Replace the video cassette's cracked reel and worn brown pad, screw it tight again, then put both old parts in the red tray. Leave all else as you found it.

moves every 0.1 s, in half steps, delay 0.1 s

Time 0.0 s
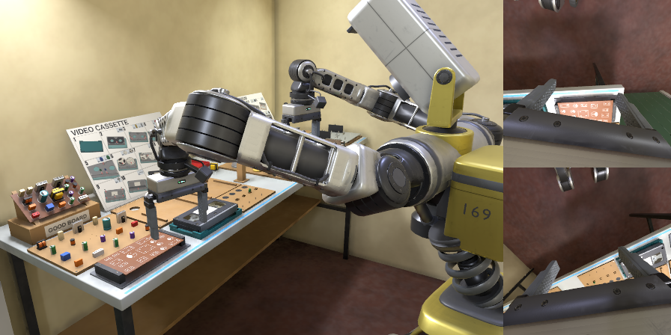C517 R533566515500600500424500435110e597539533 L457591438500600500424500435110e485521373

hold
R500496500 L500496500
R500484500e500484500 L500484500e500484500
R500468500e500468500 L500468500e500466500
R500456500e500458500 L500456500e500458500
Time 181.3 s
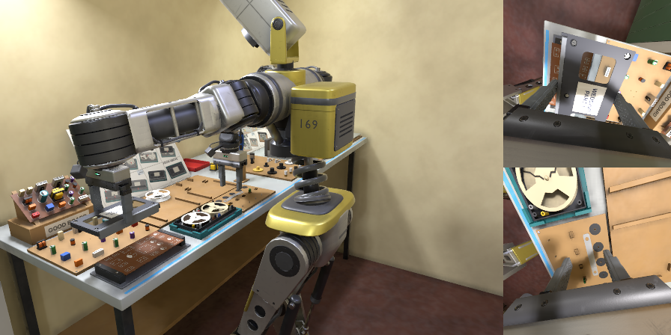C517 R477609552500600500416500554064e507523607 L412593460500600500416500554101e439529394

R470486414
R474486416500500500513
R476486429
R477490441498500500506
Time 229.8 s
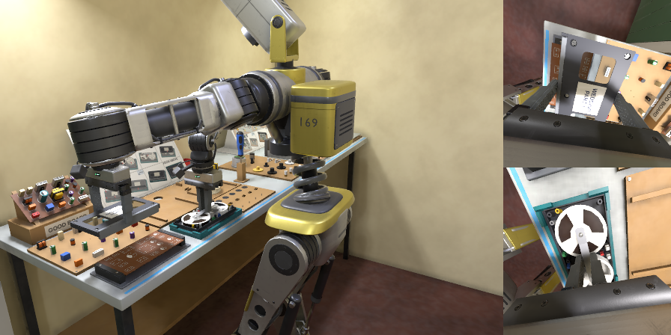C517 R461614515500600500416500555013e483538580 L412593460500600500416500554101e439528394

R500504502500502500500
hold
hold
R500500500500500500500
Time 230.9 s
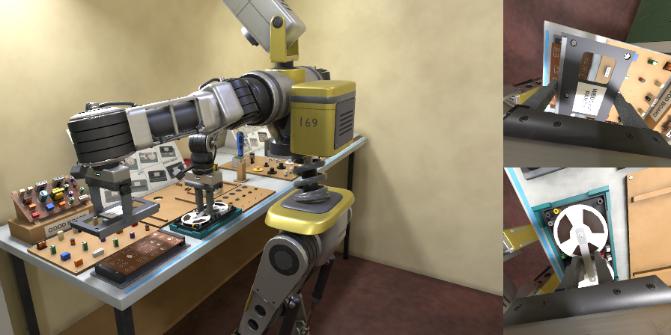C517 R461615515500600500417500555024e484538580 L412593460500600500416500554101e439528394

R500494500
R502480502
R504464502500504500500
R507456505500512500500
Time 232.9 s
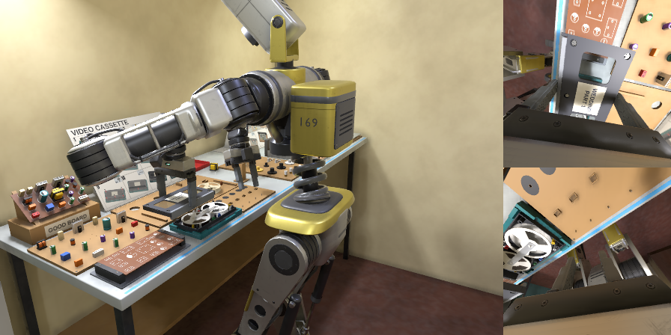C517 R495604536519591464588501548043e527543614 L448598499500600500416500554101e419550435

R502500500500502500506 L554526557
R500500500500500500500 L541532543
R500500500500500500496 L529536530
L518536520
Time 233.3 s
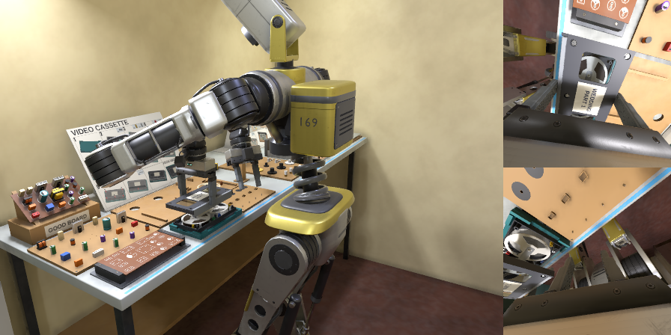C517 R496604536519591462589500545049e528543614 L458605510500600500416500554101e421558450

L510532513
L505526505
L502518500
L500510500
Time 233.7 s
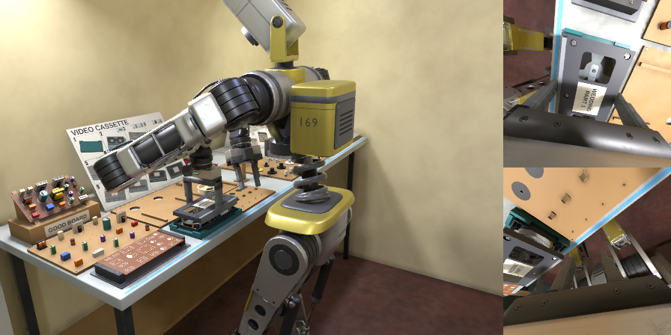C517 R496604536519591463589500545046e528543614 L460611512500600500416500554101e422561451

L500502500
hold
hold
L500506498
L500512498
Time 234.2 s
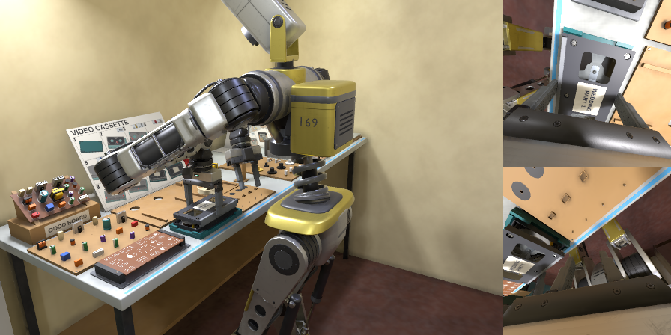C517 R496604536519591463589500545046e528543614 L460612512500600500416500554101e423561451

L500512498
L500506500
L500504502
L502502504
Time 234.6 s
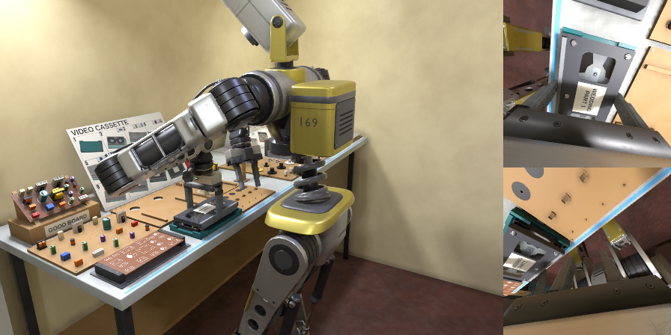C517 R496604536519591463589500545046e528543614 L460614512500600500416500554101e423562450

L500500504
L496500503
L494500501
L494500497
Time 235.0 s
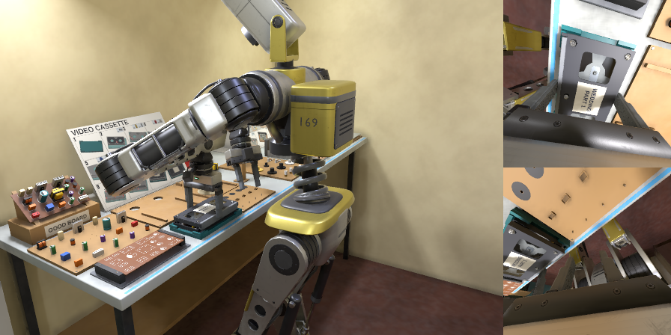C517 R496604536519591463589500545046e528543614 L460614513501600500416501555101e423562451

L497500494
L499500494
L502500496500500500500
L506500499
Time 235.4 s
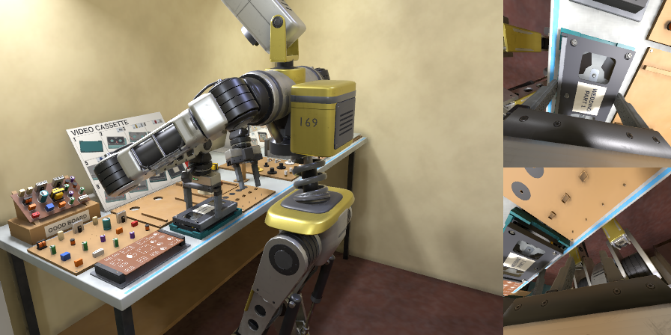C517 R496604536519591463589500545046e528543614 L460615511500600500416500554101e423562449

L508500501
L508498503
L505498505
L501498506
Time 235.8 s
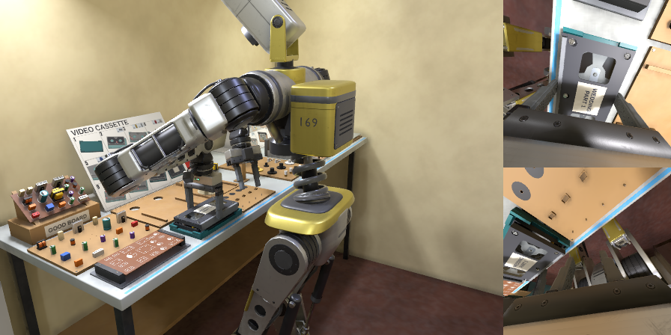C517 R496604536519591463589500545046e528543614 L461614512500600500416500554101e423562451

L497498506
L493500505
L492500501
L493500495
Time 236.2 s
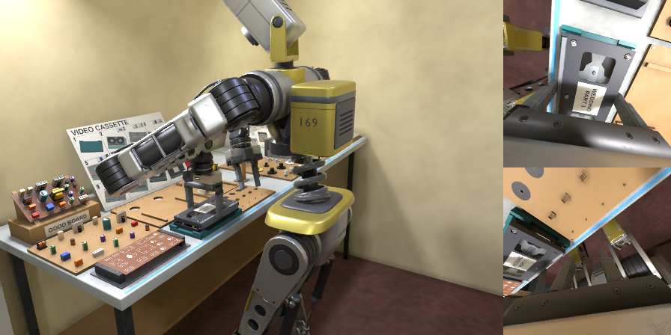C517 R496604536519591463589500545046e528543614 L460614513501600500416501555101e423562451

L495500493
L497500494
L501500494
L507500495
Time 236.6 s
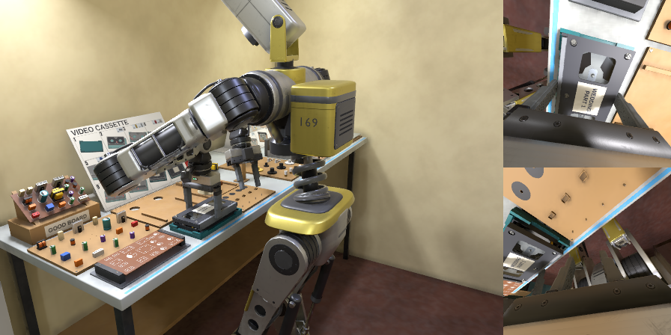C517 R496604536519591463589500545046e528543614 L460614511500600500416500555101e423561449

L508502499
L510502503
L507500505
L505500507
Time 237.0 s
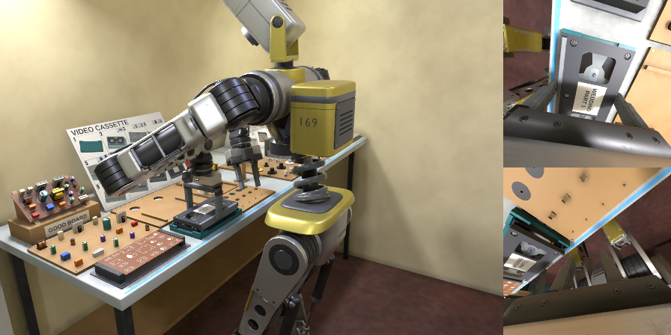C517 R496604536519591463589500545046e528543614 L461614512500600500416500555101e423562450

L502500504
L496500503
L496500500
L497500496
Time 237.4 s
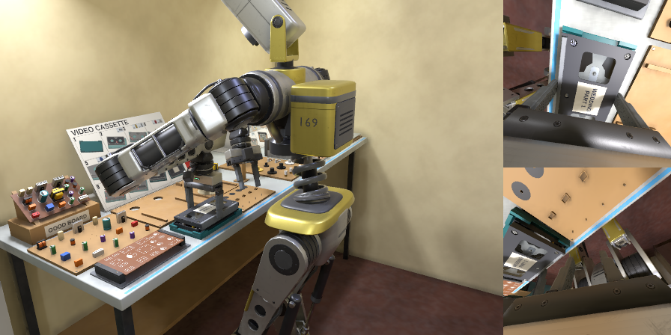C517 R496604536519591463589500545046e528543614 L460614512500600500416500555101e423562450

hold
L500500500
hold
hold
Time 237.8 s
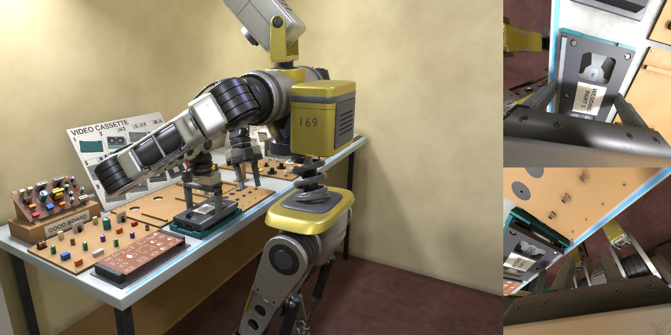C517 R496604536519591463589500545046e528543614 L460614512500600500416500555101e423562450

hold
hold
hold
hold
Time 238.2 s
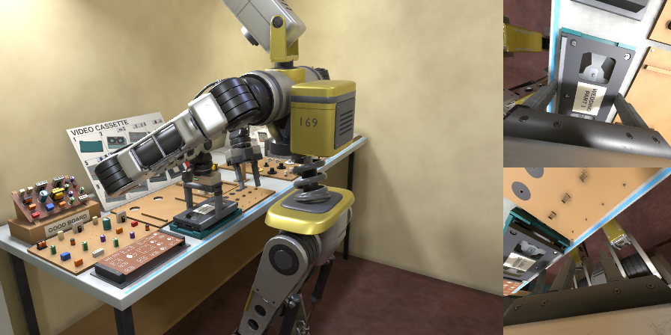C517 R496604536519591463589500545046e528543614 L460615512500600500416500555101e423562450

hold
hold
L500502500
L500504500
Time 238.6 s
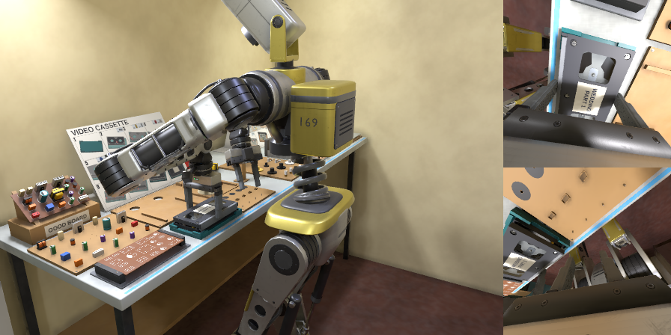C517 R496604536519591463589500545046e528543614 L460615512500600500416500555101e423562450

L500506500
L502506502
L502504502
L498504502
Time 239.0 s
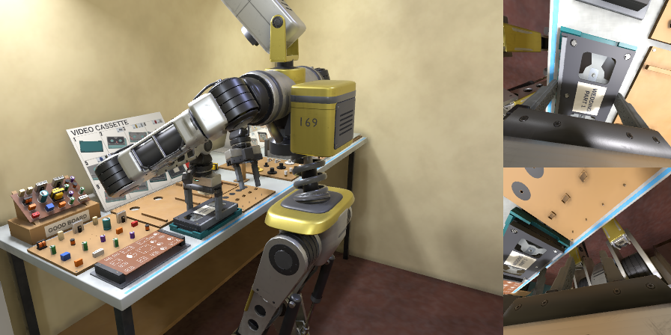C517 R496604536519591463589500545046e528543614 L460616512500600500416500555101e423562450

hold
L496504500
L496504498
L497504496
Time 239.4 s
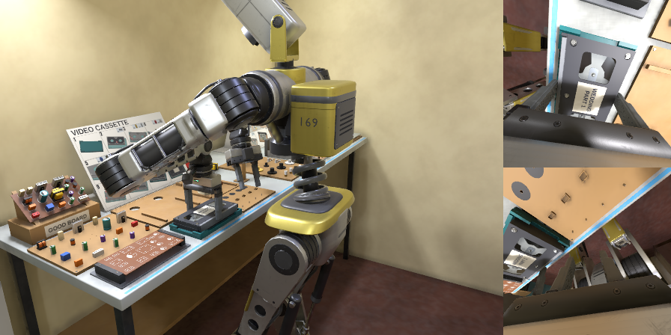C517 R496604536519591463589500545046e528543614 L460616512500600500416500555101e423562450

L499504494
L501502494
L502502496
L504504497
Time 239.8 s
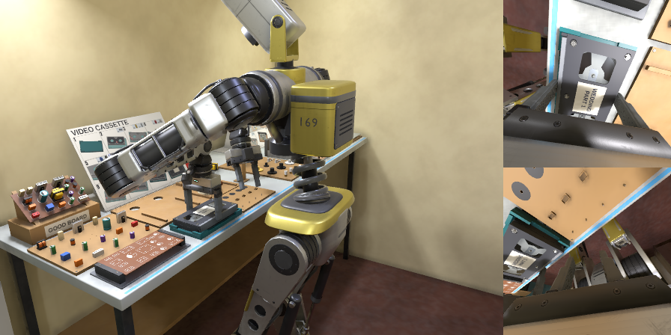C517 R496604536519591463589500545046e528543614 L460616512500600500416500555101e423562449

L504504498
L506504501
L504502502
hold
L502502502
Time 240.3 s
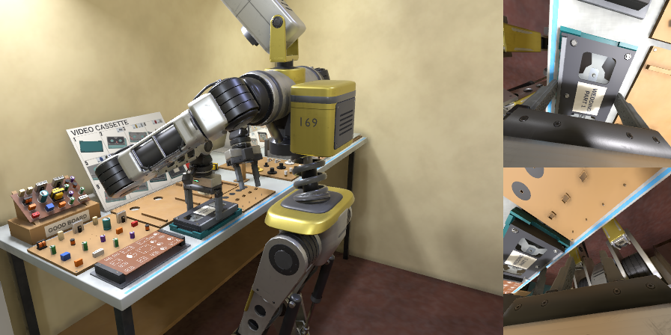C517 R496604536519591463589500545046e528543614 L460616512500600500416500555101e423562450

L500502504
L498502502
L496502500
L498502498
hold
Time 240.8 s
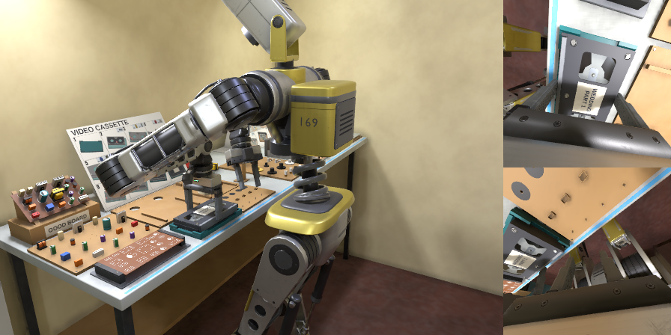C517 R496604536519591463589500545046e528543614 L460616512500600500416500555101e423562450

L500504498
hold
hold
L500500500
hold
hold
hold
L500500500500500500514
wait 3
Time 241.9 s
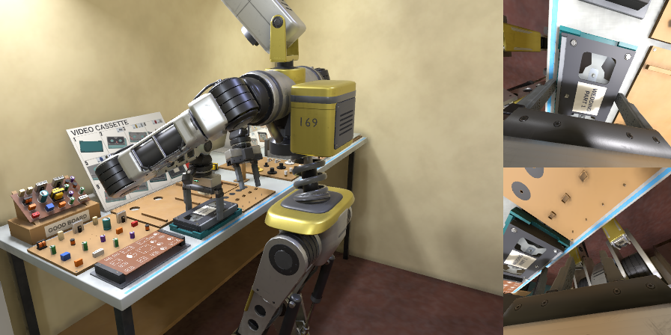C517 R496604536519591463589500545046e528543614 L460616512500600500416500554110e423562450

L500496500
L500480500
L500472500
L496484502
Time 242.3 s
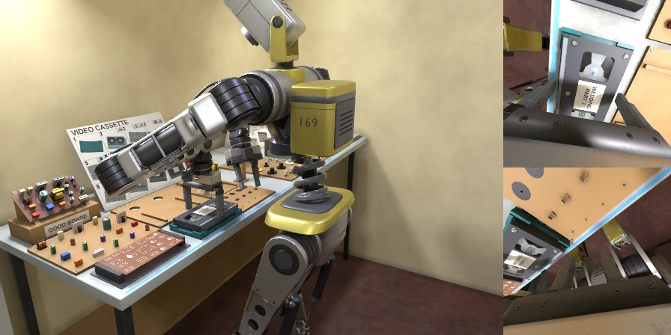C517 R496604536519591463589500545046e528543614 L460612512500600500416500555110e423561450

L491496505
L493506505
L498510502
L500512498
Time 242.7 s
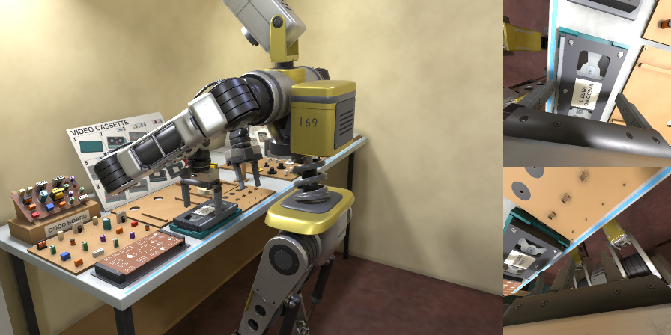C517 R496604536519591463589500545046e528543614 L459613513500600500416500555110e423561450

L500510498
hold
hold
hold
R491490511506500503500
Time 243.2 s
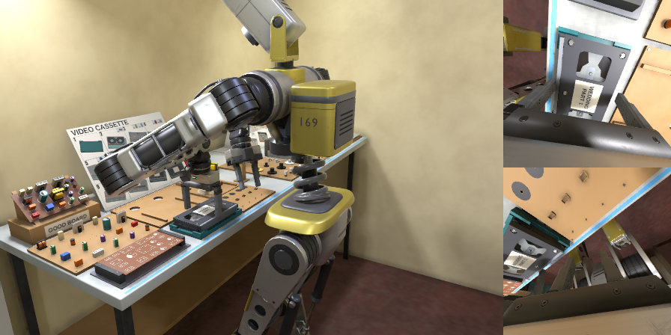C517 R496604536519591463589500545046e528543614 L459614512501600500416501555110e423561450

R479476524511500505500 L500502500
R467462536519500508500 L500488500
R458450547525500513500 L500472500
R451444554530498516500 L496456498
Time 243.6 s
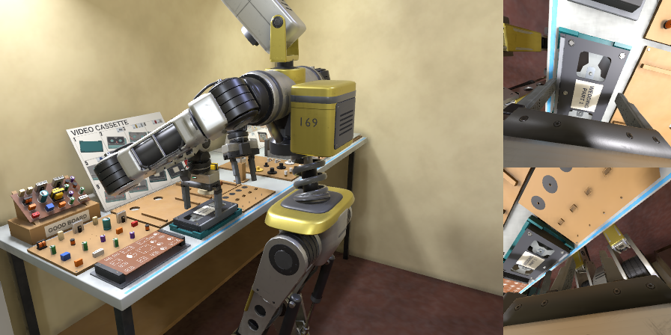C517 R490597542514595473589500545046e525536614 L459612512501600500416501554110e422560450

R451444558532498516500 L489448491
R454446561530500516500 L471446472
R462448564527500513500 L455450452
R475444574515500508500 L447454441
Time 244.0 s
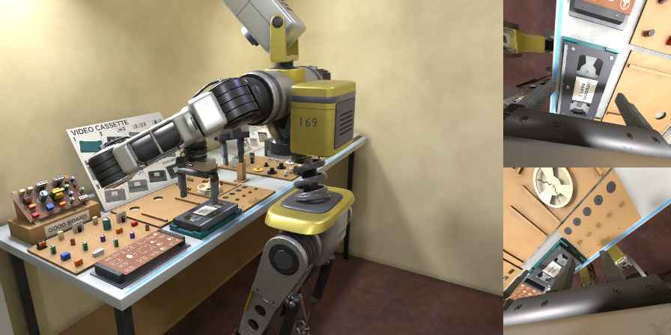C517 R480585555502600495589500546046e523526615 L455601508500600500416500555110e419553443

R486438583 L445456437
R494438586e559468513 L443458437
R500442585e555470509 L441462436
R505444587 L439462436
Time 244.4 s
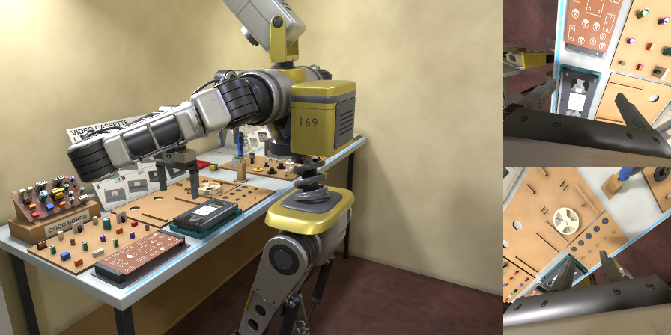C517 R477571574500600499589501546046e536519618 L442591494500600500416500555110e421543423

R513450590502500500507 L439458438
R521462591 L439456436
R528476588500500498508 L440456434
R531486578 L440456434
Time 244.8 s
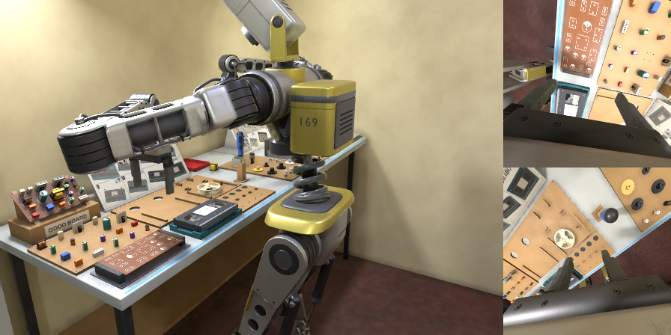C517 R481562594500600500589500546058e549518618 L428581480501600500416500555110e429533406

R528492568 L439456436
R522498553 L439456436
R514500536502502500500 L441456438
R506500517 L448464445
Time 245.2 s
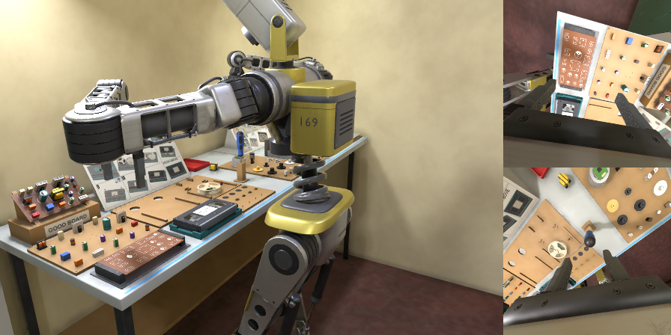C517 R486560607500600499589500546058e556519618 L415571465501600500416500555110e437527396

R503500504500500500505 L459472455
L468480466
R500500500500500500496 L479488477
L489496491
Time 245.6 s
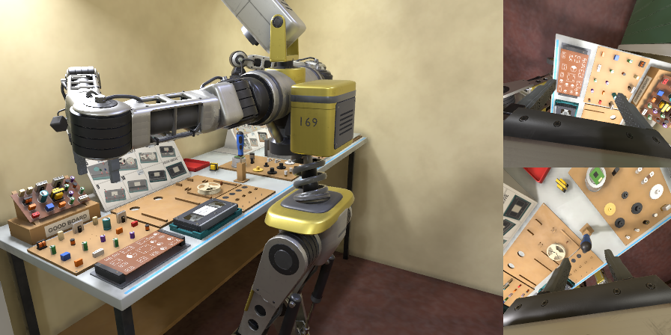C517 R487560608500600500589500546063e557519618 L406565456501600500416500555110e440525393

L496498498
hold
hold
hold
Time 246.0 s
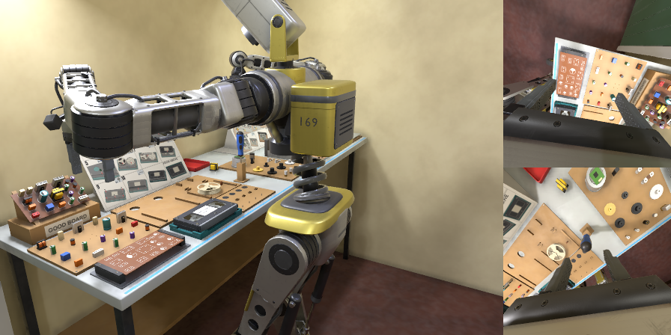C517 R487560608500600500589500546059e557519618 L406565455500600500416500554110e440525393

hold
R500514500502500500500
R498530498502500500496
R498544496
R498554498502500500496
